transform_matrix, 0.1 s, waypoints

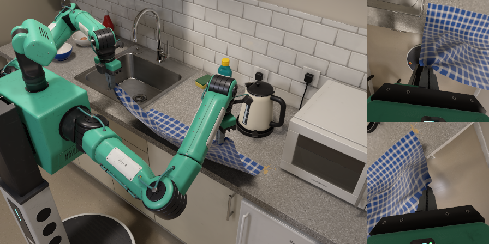R 336 -598 302, 0 -1 -100, -42 -91 1, 3. L 332 -57 299, 0 0 -100, -1 -100 0, 2. Camera -448 -1101 1139, 59 50 -64, 64 -77 -1
right matrix: 0.908 -0.419 0.005 0.336 -0.419 -0.908 -0.008 -0.598 0.008 0.005 -1.000 0.302; gripper: 0.003
left matrix: 1.000 -0.005 -0.001 0.332 -0.005 -1.000 -0.002 -0.057 -0.001 0.002 -1.000 0.299; gripper: 0.002

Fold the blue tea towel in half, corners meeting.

right matrix: 0.908 -0.419 0.004 0.336 -0.419 -0.908 -0.009 -0.598 0.007 0.006 -1.000 0.332; gripper: 0.004
left matrix: 1.000 -0.004 -0.001 0.332 -0.004 -1.000 -0.001 -0.057 -0.001 0.001 -1.000 0.329; gripper: 0.003
